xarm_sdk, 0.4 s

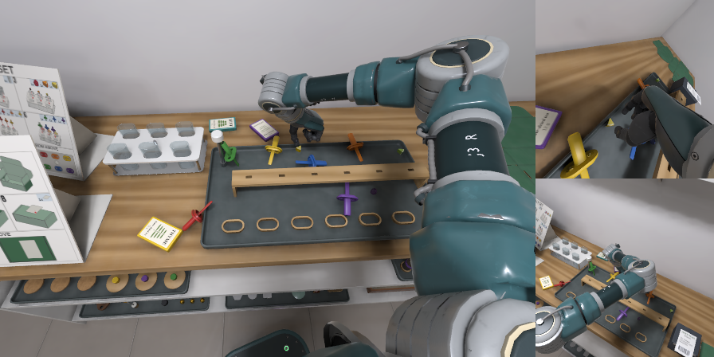R 581 -316 937, 1 1 -100, 4 -100 -1, 15, tips 15 26 124, 15 69 126, 6 44 74, -10 40 66, -22 39 59. Base. Head -21 53. Camera 124 -30 1442, 57 -21 -80, -35 -94 0
arm.set_servo_cartesian([581.4, -316.3, 937.1, -179.6, -0.4, 2.6])
arm.set_gripper_position(132)
arm.move_thumb(15.2, 26.2, 124.1)
arm.move_index(15.0, 68.7, 126.1)
arm.move_middle(6.4, 43.6, 73.8)
arm.move_ring(-9.7, 40.3, 65.7)
arm.move_little(-21.6, 39.4, 59.3)
base.move(0.0, 0.0, 0.0)
head.move(-20.6, 52.7)

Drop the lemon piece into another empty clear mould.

arm.set_servo_cartesian([587.5, -313.2, 935.5, -179.8, 1.6, -11.2])
arm.set_gripper_position(128)
arm.move_thumb(15.3, 25.9, 124.0)
arm.move_index(15.2, 67.8, 125.7)
arm.move_middle(6.4, 43.5, 73.4)
arm.move_ring(-9.7, 40.3, 65.8)
arm.move_little(-21.4, 39.3, 58.9)
base.move(0.0, 0.1, 0.0)
